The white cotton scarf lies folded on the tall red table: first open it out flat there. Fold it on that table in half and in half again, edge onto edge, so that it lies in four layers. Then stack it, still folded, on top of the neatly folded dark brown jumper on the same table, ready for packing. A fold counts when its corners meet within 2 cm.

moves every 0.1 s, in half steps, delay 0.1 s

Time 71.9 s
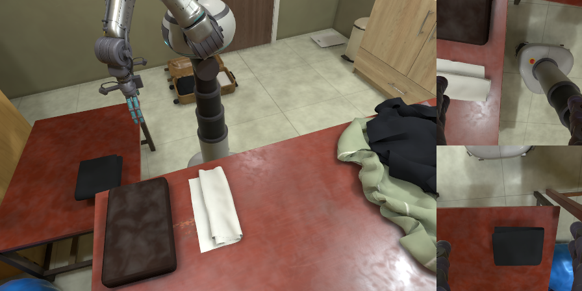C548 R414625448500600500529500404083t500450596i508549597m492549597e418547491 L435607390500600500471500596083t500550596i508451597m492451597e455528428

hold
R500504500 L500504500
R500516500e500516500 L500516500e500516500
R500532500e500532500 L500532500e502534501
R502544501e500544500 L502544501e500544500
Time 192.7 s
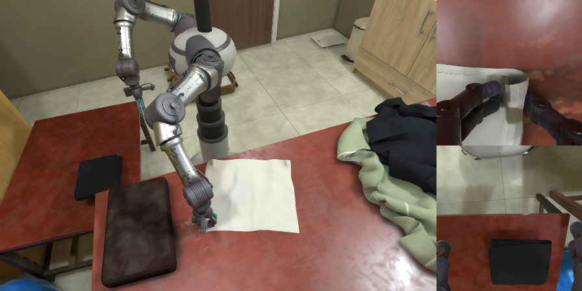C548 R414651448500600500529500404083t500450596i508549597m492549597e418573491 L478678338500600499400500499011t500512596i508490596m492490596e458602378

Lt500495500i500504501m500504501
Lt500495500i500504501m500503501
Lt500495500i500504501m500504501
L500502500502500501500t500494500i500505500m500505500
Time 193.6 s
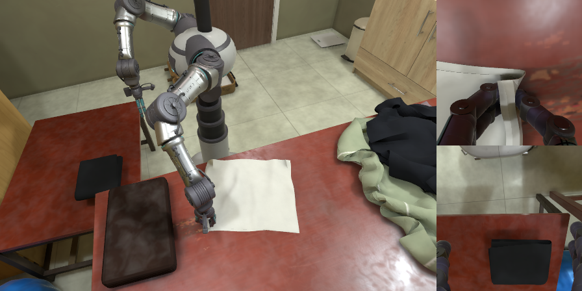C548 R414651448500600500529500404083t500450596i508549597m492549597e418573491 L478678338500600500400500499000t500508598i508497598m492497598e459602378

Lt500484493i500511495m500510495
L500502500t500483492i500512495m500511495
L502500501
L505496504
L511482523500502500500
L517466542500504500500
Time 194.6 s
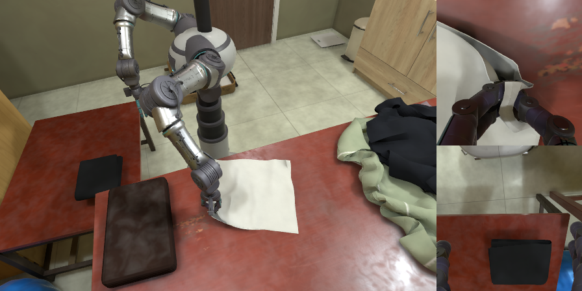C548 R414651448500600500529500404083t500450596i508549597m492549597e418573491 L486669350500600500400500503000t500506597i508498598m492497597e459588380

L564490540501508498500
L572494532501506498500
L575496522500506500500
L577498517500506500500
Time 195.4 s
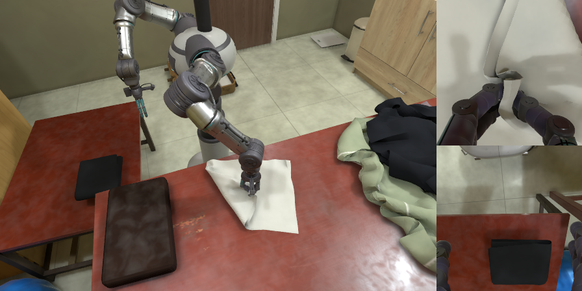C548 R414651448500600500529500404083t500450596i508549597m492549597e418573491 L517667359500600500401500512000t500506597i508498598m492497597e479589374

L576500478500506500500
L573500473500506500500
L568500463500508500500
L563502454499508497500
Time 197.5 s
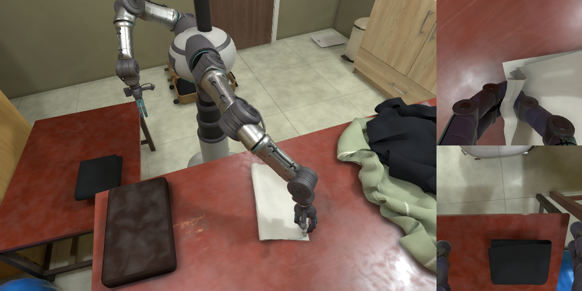C548 R414651448500600500529500404083t500450596i508549597m492549597e418573491 L551675329518594473410527535000t500506597i508498598m492498597e507610375

L508506496494506494500
L503502499
hold
hold
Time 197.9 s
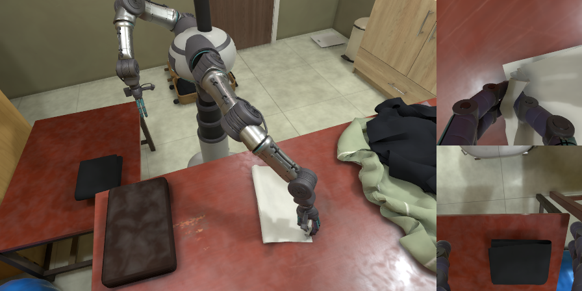C548 R414651448500600500529500404083t500450596i508549597m492549597e418573491 L552676328521593469413532537000t500506597i508498598m492498597e507611376

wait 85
L500498500t500488494i500508496m500508496
L502496501t500497497i500499498m500499498
L508496501t500507498i500489499m500490499
L515494501t500510499i500487500m500488500
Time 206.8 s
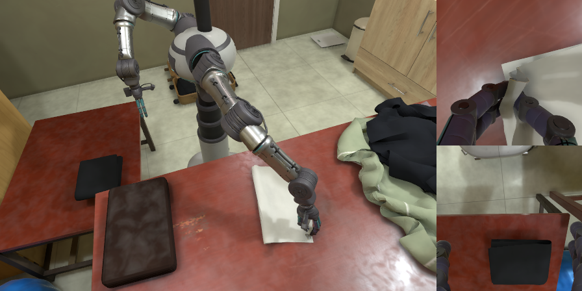C548 R414651448500600500529500404083t500450596i508549597m492549597e418573491 L553675328521593469413532537000t500506596i508496597m492495596e508611376

L521490501t500511500i500487500m500487500
L521486501t500506500i500493500m500493500
L519476507503500503500m500497500
L512466513506496506500
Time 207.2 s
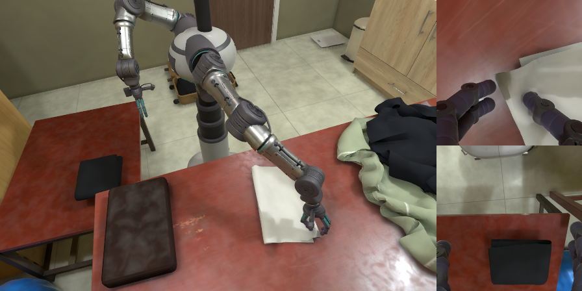C548 R414651448500600500529500404083t500450596i508549597m492549597e418573491 L557672329520593470413531538020t500516596i508484597m492484597e511612377

L498458523513492511500
L487454531520488516500
L481454536523486519500
L481458536523486519500
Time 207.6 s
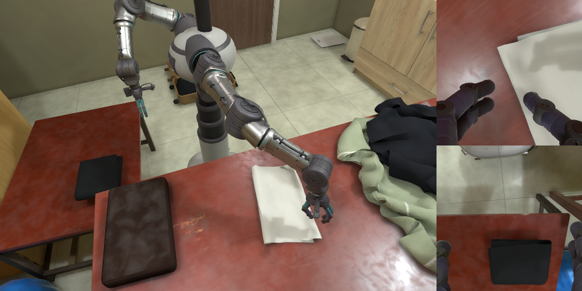C548 R414651448500600500529500404083t500450596i508549597m492549597e418573491 L555663335512598483407517533021t500516596i508484597m492484597e508608376

L488474523i500501500
L495490509505498504500
hold
hold
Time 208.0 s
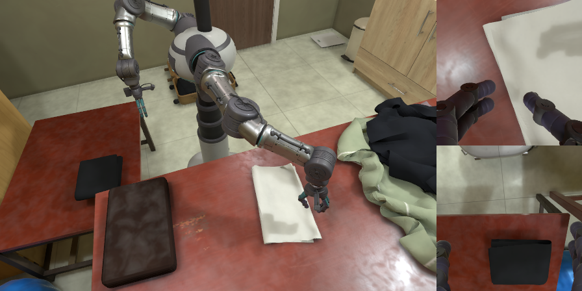C548 R414651448500600500529500404083t500450596i508549597m492549597e418573491 L554660338507599490405510531020t500516596i508485597m492484597e507607375

L490508480491496497500t500502500i500497500m500498500
L481516459481492493500t500506500i500494500m500495500
L476520453477490492500t500509500i500491500m500491500
L476520453477490492500t500508500i500492500m500492500
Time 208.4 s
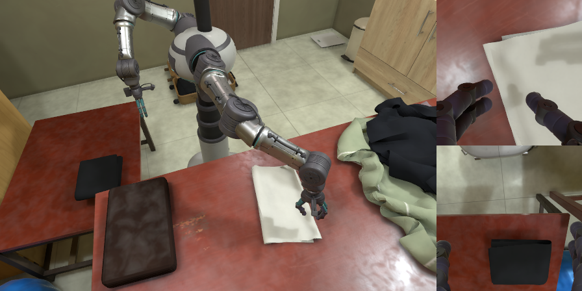C548 R414651448500600500529500404083t500450596i508549597m492549597e418573491 L550663331511597480405516525029t500521596i508480597m492480597e504607374

L476520453478490490500
L477518456479490493500
L487512472487494495500
hold
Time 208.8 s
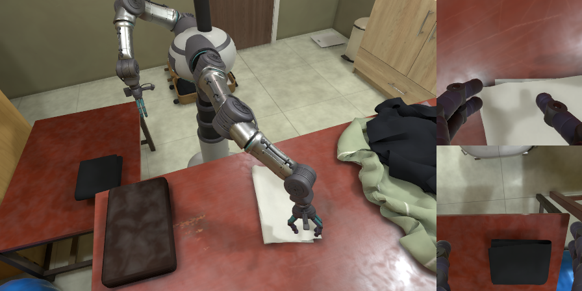C548 R414651448500600500529500404083t500450596i508549597m492549597e418573491 L546666323518593468404524516039t500526596i508475597m492475597e502607373

hold
hold
hold
L497506501494506511500t500502500i500498500m500498500
L491512501490512522500t500505500i500495500m500495500
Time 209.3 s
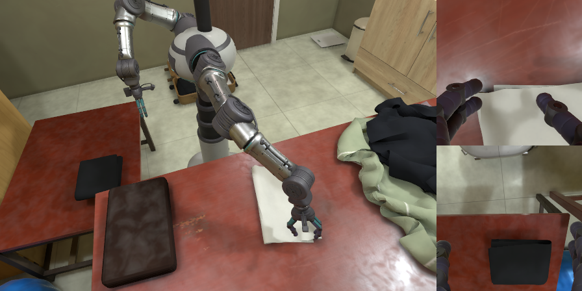C548 R414651448500600500529500404083t500450596i508549597m492549597e418573491 L546667322515593466404522517040t500526596i508475597m492475597e503607374

L489516500487516525500t500508500i500491500m500491500
L491516501487516525500t500511500i500489500m500489500
L491516501489516526500t500509500i500491500m500491500
L493518502489514524500
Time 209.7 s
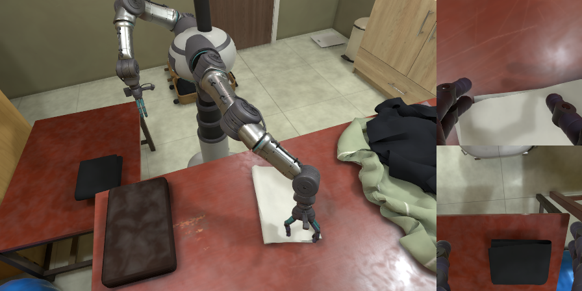C548 R414651448500600500529500404083t500450596i508549597m492549597e418573491 L543670322493590457404505527061t500536596i508464597m492464597e509611376

L495520502493510514500
L495522502
L497522501
L499522502
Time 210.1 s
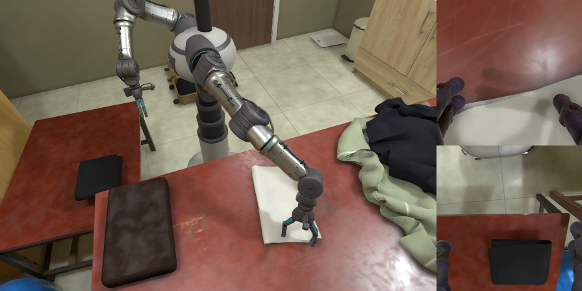C548 R414651448500600500529500404083t500450596i508549597m492549597e418573491 L542675323485588455405500531065t500539596i508462597m492462597e513615379

hold
L500504500
hold
hold
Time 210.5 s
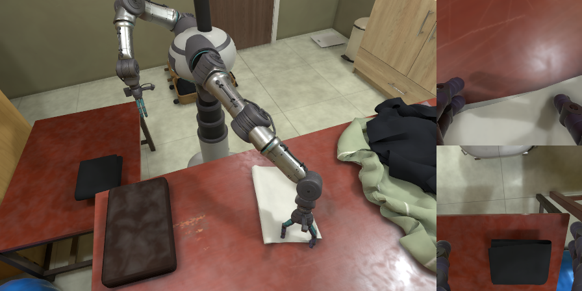C548 R414651448500600500529500404083t500450596i508549597m492549597e418573491 L542677323485588455405500531065t500539596i508462597m492462597e514617379

L501500504500494500500
L501502509500492500500
L500504506501494498500
L499508502
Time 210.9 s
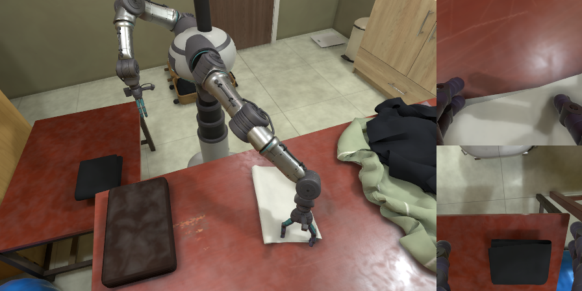C548 R414651448500600500529500404083t500450596i508549597m492549597e418573491 L542678324488588454404501527065t500539596i508462597m492462597e512615378

hold
Lt500501500i500499500m500499500
L500504500500498500500t500502500i500498500m500498500
L497504501500496500500t500501500i500499500m500499500
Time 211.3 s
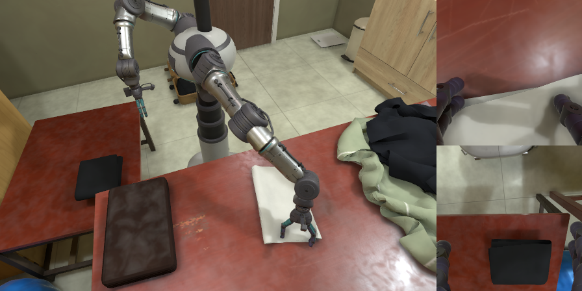C548 R414651448500600500529500404083t500450596i508549597m492549597e418573491 L542678324489588454404502527066t500539596i508462597m492462596e512615378

L496502501499496502500t500504500i500496500m500495500
L496502501501496503500t500502500i500499500m500498501
L496502501502496501500t500506500i500496500m500494501
L496502501500496500500t500503500i500499500m500497501
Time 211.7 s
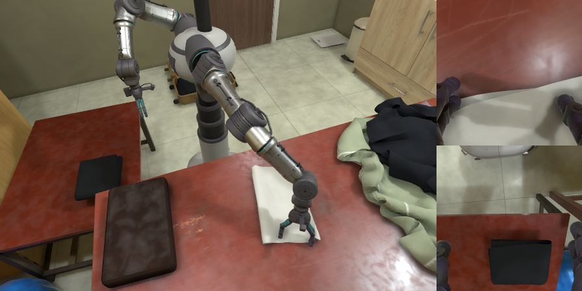C548 R414651448500600500529500404083t500450596i508549597m492549597e418573491 L541678324490588454403502524072t500542596i508459597m492458597e510614377

L496502501499496502500t500506500i500496500m500494500
L496502501t500503500i500498500m500497500
L494504500499496502500t500506499i500495500m500494499
Lt500505499i500496500m500494499
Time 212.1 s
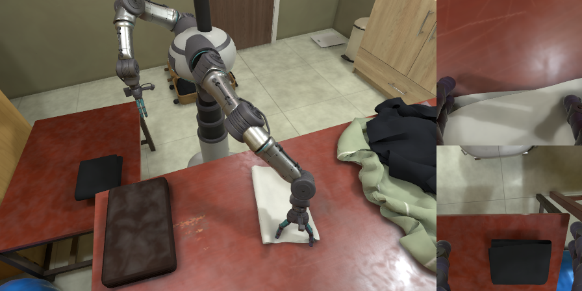C548 R414651448500600500529500404083t500450596i508549597m492549597e418573491 L540678324491588453402501521082t500548596i508455597m492453597e509613376

L497502501502498501500
Lt500501500
Lm500500499
Lt500499500m500501500
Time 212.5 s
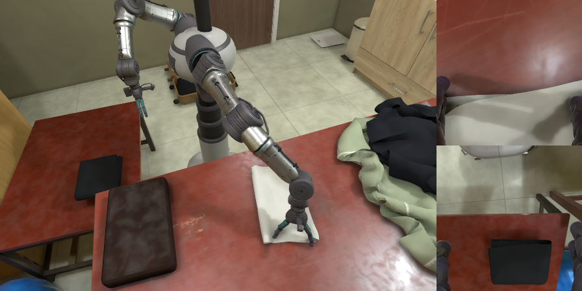C548 R414651448500600500529500404083t500450596i508549597m492549597e418573491 L540678324492588454402501521083t500551595i508452597m492449596e508612376

Lt500499500m500501500
Lm500502500
L500500500t500498501m500503501
L501492496
L502484494t500496501i500502500m500505501
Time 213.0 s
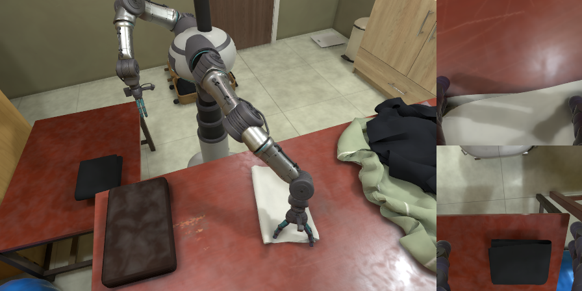C548 R414651448500600500529500404083t500450596i508549597m492549597e418573491 L540678323491588454402501521083t500550596i508452597m492450596e508612376

L506476496505498493500t500494501i500505500m500507501
L511470500512496485500t500495500
L514468503516494480500t500496500i500504500m500505500
L518468504516494478500t500497500i500503500
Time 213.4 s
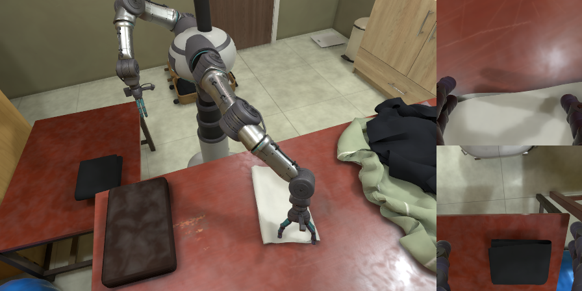C548 R414651448500600500529500404083t500450596i508549597m492549597e418573491 L542672323501592460402509518075t500544596i508457597m492457597e505609375

L518468504519494477500t500499500i500501500m500501500
L516470503519494477500t500495501i500505501m500504501
L509482503512496485500t500500499i500501500m500501500
Lt500499500i500501500m500502500
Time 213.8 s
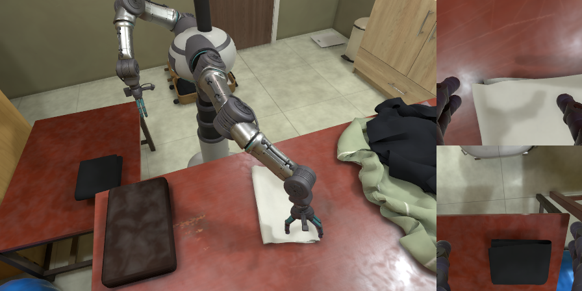C548 R414651448500600500529500404083t500450596i508549597m492549597e418573491 L546666324516594471404521516068t500540597i508461598m492461597e502607374

L502498501t500495500i500504500m500505500
Lt500499500i500499500m500500499
Lt500501499i500499499m500498499
L498500506t500501499i500500499m500500499
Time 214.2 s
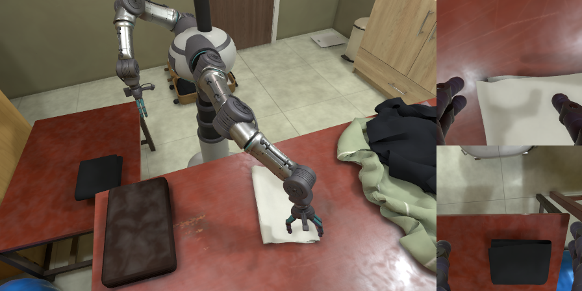C548 R414651448500600500529500404083t500450596i508549597m492549597e418573491 L546666324516595472404521516066t500539596i508461597m492462597e502607374

L494502528503498503500t500497500i500504500m500505500
L491502550507496505500t500492500i500508500m500509500
L489500560507494505500t500490500i500510500m500511500
L489500562507492505500t500490500i500511500m500511500e469470498
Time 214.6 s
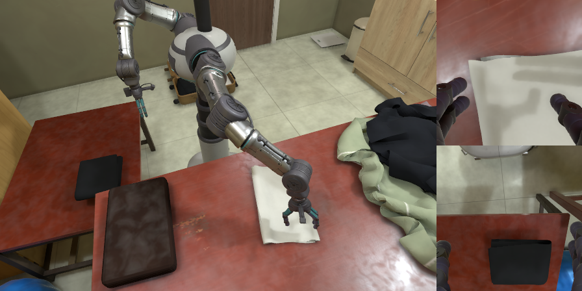C548 R414651448500600500529500404083t500450596i508549597m492549597e418573491 L544666333515596475403518514053t500533596i508467597m492469597e496603372

L489502562509492505500i500511500m500512500e477472500
L489502562509494505500t500495500i500512500m500512500
L489500562509494503500t500495500i500512500m500511500
L489502562509494505500t500494500i500505500m500505500
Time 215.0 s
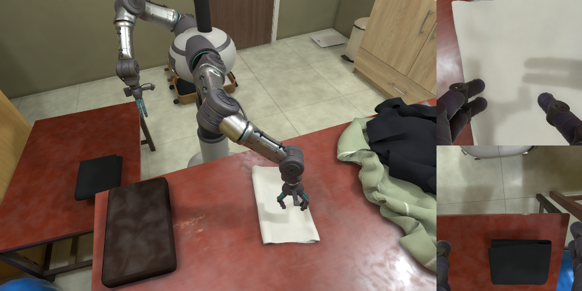C548 R414651448500600500529500404083t500450596i508549597m492549597e418573491 L542667346512598482402514510033t500526596i508480597m492482597e491597372

L491502562509494505500t500492500i500505500m500504500
L491502562509492505500t500495500i500504500
L489502562507492505500t500495500m500502500
L488502564507494505500t500495500
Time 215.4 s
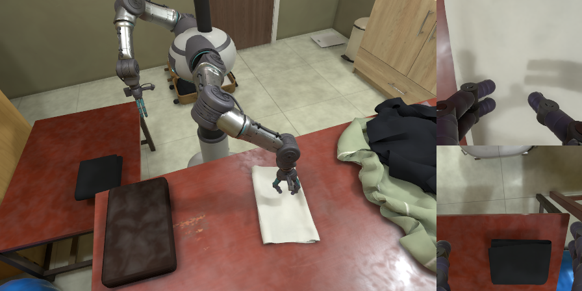C548 R414651448500600500529500404083t500450596i508549597m492549597e418573491 L540668360510599488401510506022t500519596i508486597m492486597e489595372

L489500562509494505500t500495499i500503499m500503499
L489500562509494505500t500499500i500501500m500501500
L489502562509492505500t500498500
L489502562509492505500t500499500i500499500
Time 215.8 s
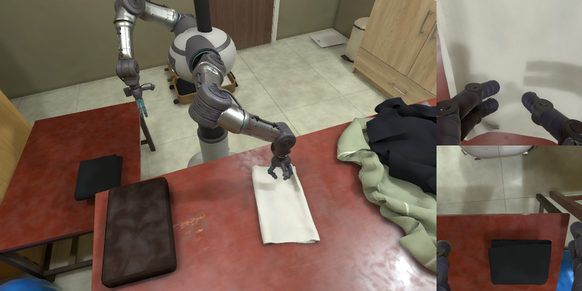C548 R414651448500600500529500404083t500450596i508549597m492549597e418573491 L537668374506600495400506501016t500515596i508487597m492487596e488594373

L490506558507494505500
L490512552507494505500
L494532536506496502500
L498550518
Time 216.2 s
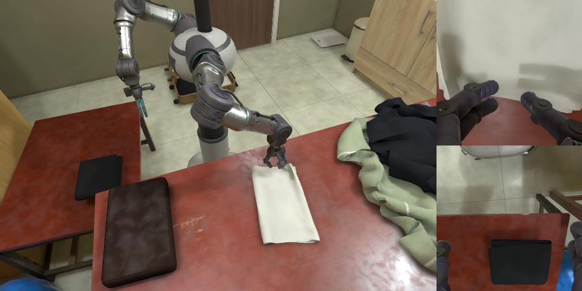C548 R414651448500600500529500404083t500450596i508549597m492549597e418573491 L535671384504600500400504497016t500514596i508487597m492487597e491595372

L500544506
L499526502t500502500i500498500m500497500
L503512499499500502500t500503500i500497500
L506504500t500502500i500498500m500498500
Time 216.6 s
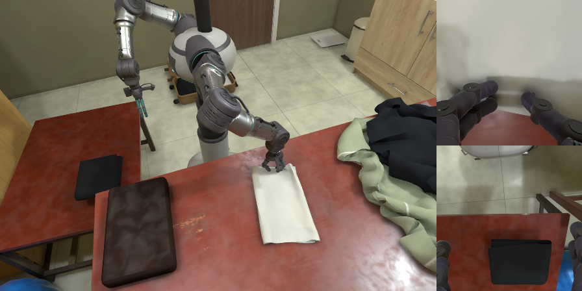C548 R414651448500600500529500404083t500450596i508549597m492549597e418573491 L535678385503600500400503497017t500514595i508486596m492486596e494598372

L508502501t500506500i500494500m500495500
L509502499t500504501i500496501m500496501
L509502499t500507501i500492501m500492501
L508502501499500502500
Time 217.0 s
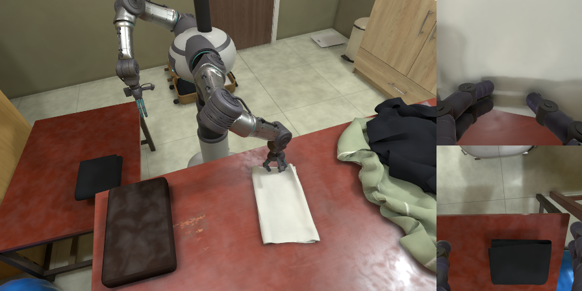C548 R414651448500600500529500404083t500450596i508549597m492549597e418573491 L537678385503600500400503497025t500519596i508483597m492483597e495599372

L508502501t500508501i500490500m500490500
L507502498t500505501i500493500m500493500
L507502498t500508500i500490499m500490499
L508502501i500493500
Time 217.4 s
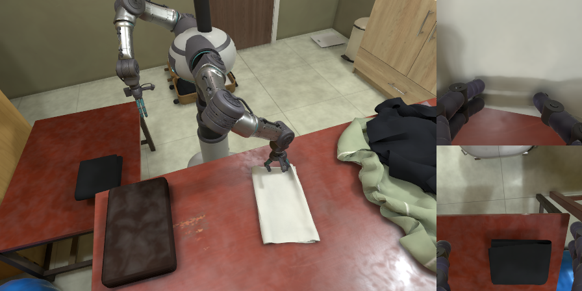C548 R414651448500600500529500404083t500450596i508549597m492549597e418573491 L538678385502600499400502497038t500524596i508475597m492475597e496600372

L508502501t500510499i500491499m500491499
L506502500i500493500m500496500
L506502500t500511499i500491499m500497500
L507500498502500501500t500509500m500500501
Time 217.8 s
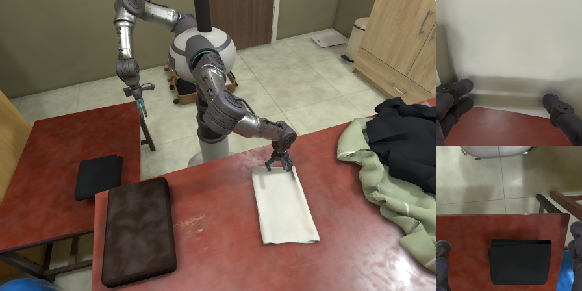C548 R414651448500600500529500404083t500450596i508549597m492549597e418573491 L540678385502600500400502497052t500532595i508467596m492469596e497601373

L507500498t500511500i500492500m500497501
L506500500t500507500i500497501m500498501
L508500501t500508499m500493500
L508500501t500504499i500503500
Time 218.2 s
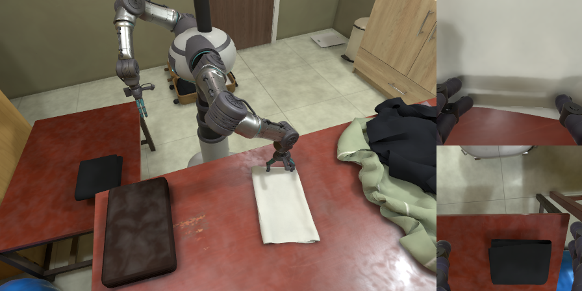C548 R414651448500600500529500404083t500450596i508549597m492549597e418573491 L541678385501600500400501497065t500541595i508461596m492468597e498602373

L508500501t500505499i500500501m500490499
L506502500t500502500i500501500
L506500500t500503500i500496500m500492499
L506500500t500504500i500492500m500494500
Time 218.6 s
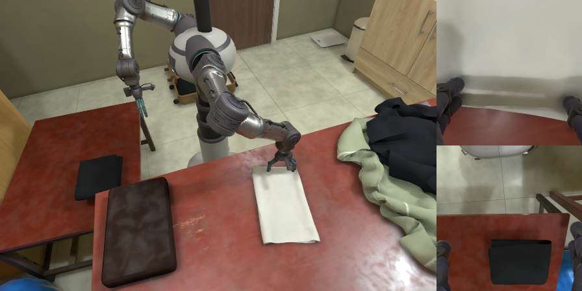C548 R414651448500600500529500404083t500450596i508549597m492549597e418573491 L542678385502600500400502497074t500546595i508463597m492459596e499602373

L504500499499500502500t500504500i500489499
L502500501t500501501i500494500
hold
Lt500498501i500501500
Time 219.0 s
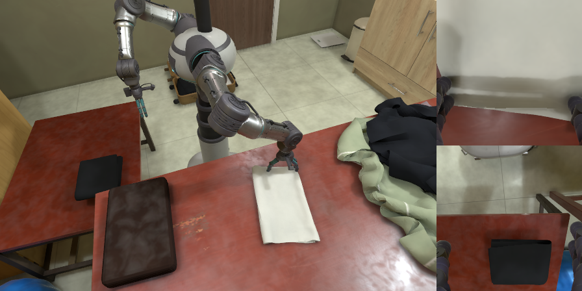C548 R414651448500600500529500404083t500450596i508549597m492549597e418573491 L543678385501600500400501497083t500549595i508454597m492454596e499603373

Lt500497501
hold
L501494498t500496501
L498464493
L495436483500504500500t500498501
L488444462500516500500
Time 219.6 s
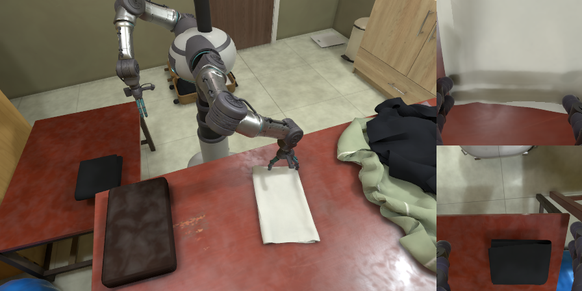C548 R414651448500600500529500404083t500450596i508549597m492549597e418573491 L543671383501600500400501499079t500545596i508455597m492454596e496600372

L481470440500528500500t500501500
L477486426499532502500
L477490426499530502500
L484494454500520500500
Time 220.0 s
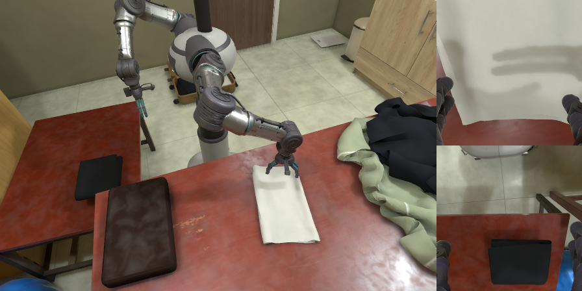C548 R414651448500600500529500404083t500450596i508549597m492549597e418573491 L538666369500600500402500520080t500546596i508455597m492454596e490596372

hold
hold
hold
L500500489500484500500t500497500i500504500m500505500
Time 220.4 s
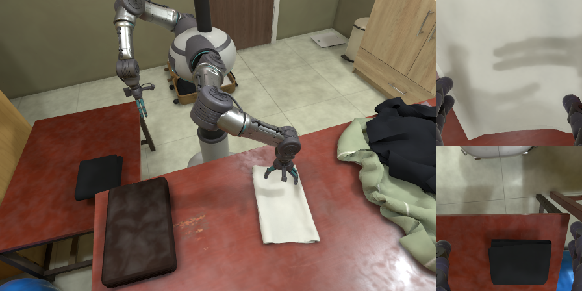C548 R414651448500600500529500404083t500450596i508549597m492549597e418573491 L537666367500600500403500523080t500546596i508455597m492454596e489596372

L499502478500468500500i500502501m500503501
L500502475500462500500t500493501i500506501m500506501
L500502475500462500500t500499500i500502500m500502500
L500502477499462502500i500501500m500501500
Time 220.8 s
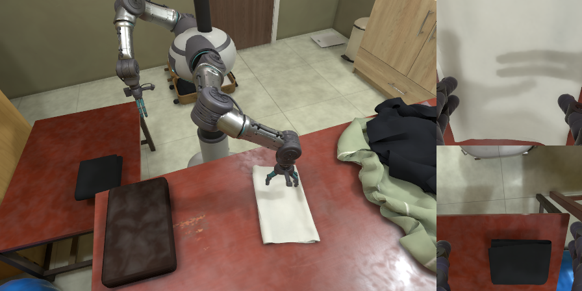C548 R414651448500600500529500404083t500450596i508549597m492549597e418573491 L537667362500600500400500498070t500541597i508459597m492459597e489597372

L500502477500462500500t500495501i500504501m500505501
L500504477500462500500t500499500i500501500m500501500
L499508478500464500500t500498500i500502500m500503500
L500524483500474500500t500502499i500498499m500498499
